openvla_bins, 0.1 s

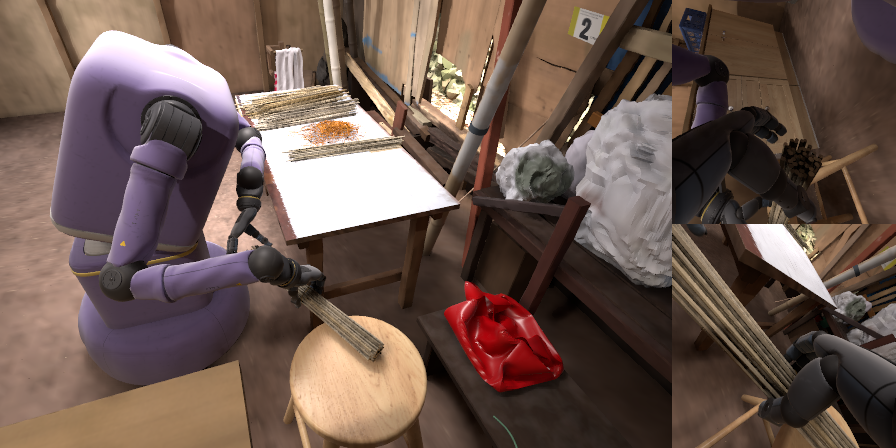R -69 175 914, 12 83 54, 65 -48 59, 43, tips 20 9 106, 26 67 106, 7 67 106. L -221 78 999, 49 86 14, 65 -47 59, 83, tips 17 10 104, 26 -90 107, 7 -90 107. Camera 1187, 0 -78 -62

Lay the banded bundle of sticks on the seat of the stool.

135 136 120 128 128 128 87 127 128 128 128 128 128 128 128 128 128 123 126 128 128 128 255 128 127 128 128 128 128 128 128 128
